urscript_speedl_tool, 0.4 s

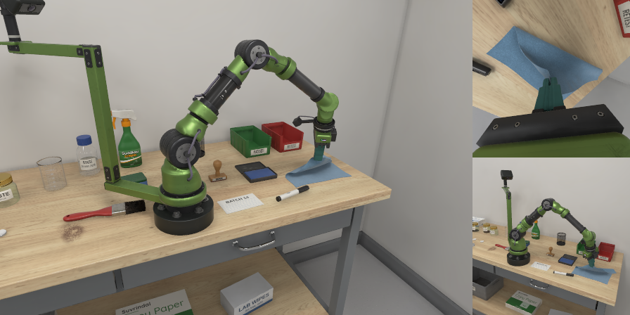R 299 442 1041, 4 96 27, 13 -28 95, 3. Camera 521, 0 40 92, 100 -1 0

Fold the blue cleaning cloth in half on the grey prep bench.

speedl(in_tool([0.078, -0.120, -0.018, -0.14, -0.05, 0.24]), a=5)
rq_move(242)
